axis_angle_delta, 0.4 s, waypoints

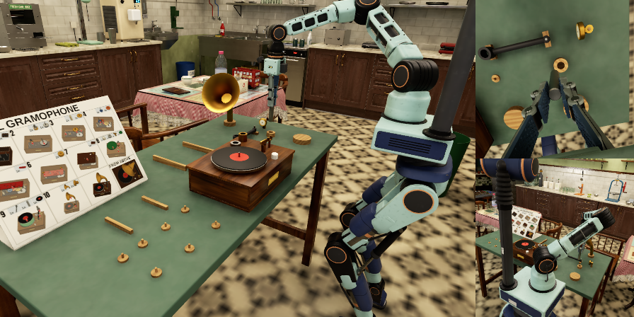R 551 -25 170, 0 -1 -100, 2 -100 1, 19. Base. Camera -4 1244 530, 45 -79 -42, -86 -50 3

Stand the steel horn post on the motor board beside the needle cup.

position: -0.6 5.9 4.1; rotation: 0.03 0.03 1.00 8.2; gripper: 1.1
base: 0.0 0.0 0.0
